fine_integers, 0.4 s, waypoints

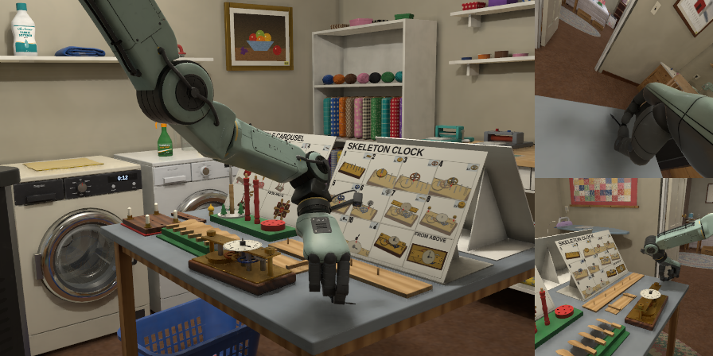R 430 -271 24, -6 -4 -100, -82 -57 8, 0, tips 22 41 129, 25 67 131, 8 54 78, -13 51 70. Base. Camera -456 -642 415, 86 49 -16, 49 -87 -3
43027,-27085,2380,27221,-14295,-555,0,2239,4145,12868,2506,6733,13073,808,5366,7809,-1343,5098,6954,0,0,0

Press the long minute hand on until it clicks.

43066,-27014,4161,27330,-13906,-484,0,2319,4623,12650,2506,6433,12973,808,5280,7853,-1340,5120,6915,13,1,3
